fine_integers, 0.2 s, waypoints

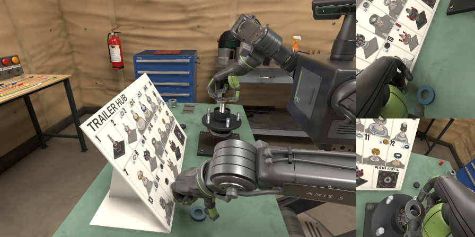R 392 87 179, 7 13 -99, 87 -49 0, 21, tips 17 22 107, 17 71 108, 6 45 65, -10 41 58, -22 41 53. L 446 409 37, -4 -4 -100, -72 69 0, 29, tips 16 -16 107, 16 -78 108, 6 -43 74, -10 -40 66, -22 -39 60. Base. Camera 428 748 423, 16 -89 -43, -99 -17 -2
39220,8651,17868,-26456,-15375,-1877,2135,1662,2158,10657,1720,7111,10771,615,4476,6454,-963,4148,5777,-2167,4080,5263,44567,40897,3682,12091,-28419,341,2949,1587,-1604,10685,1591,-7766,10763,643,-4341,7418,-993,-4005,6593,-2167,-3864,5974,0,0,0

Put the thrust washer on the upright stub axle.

38866,8371,14726,-26577,-15278,-1862,622,1693,2518,10524,1779,6674,10646,617,4484,6455,-973,4088,5824,-2141,4082,5260,44559,40860,3744,12122,-28455,365,2951,1579,-1579,10671,1561,-7769,10753,641,-4342,7429,-995,-4029,6594,-2144,-3857,5972,1,48,4
